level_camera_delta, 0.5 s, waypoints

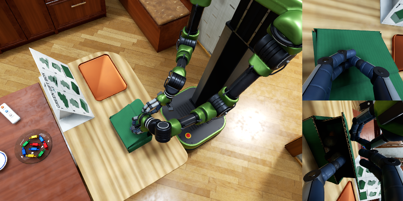R 56 1143 521, -75 42 -52, -41 -90 -14, 25, tips 0 -22 145, 12 20 146, -12 21 146. L -12 1169 450, -48 87 11, -38 -31 87, 0, tips 0 0 143, 12 -2 146, -12 -3 144. Base. Camera 1319, 6 88 46, 100 -7 0

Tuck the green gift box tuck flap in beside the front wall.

R499500500500500500485t500507500i500491500m500491500 L500500500500500500500t500485491i500514493m500512494 B500500500
